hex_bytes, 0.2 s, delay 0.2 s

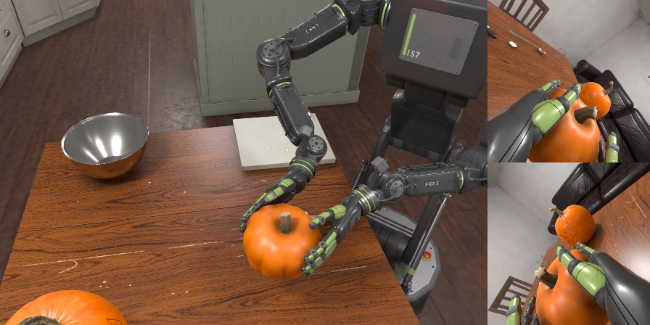R 101 687 604, 18 13 -97, -97 17 -16, 45, tips 69 88 86, 34 143 98, 5 152 104, -22 143 99, -48 120 87. L 115 679 597, -99 11 12, 9 -19 98, 43, tips 69 -88 86, 33 -141 99, 6 -151 104, -23 -145 98, -49 -120 86. Camera 904, 0 65 76, 100 0 0

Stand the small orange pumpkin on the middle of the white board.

79F7AB6D676D804812B3980080080080080080080080080080080080080080080079A93F81376B7E082094A8008008008008008007F47F57FA80480D807800800800
